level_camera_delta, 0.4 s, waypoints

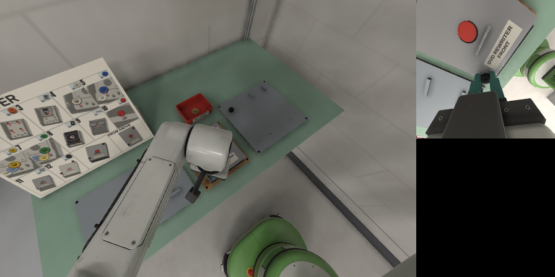R 6 484 109, 0 100 0, 96 0 -28, 21. Base. Head -34 64. Camera 542, 0 90 44, 100 0 0

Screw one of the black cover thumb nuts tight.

R500500500500502500512 B500500500
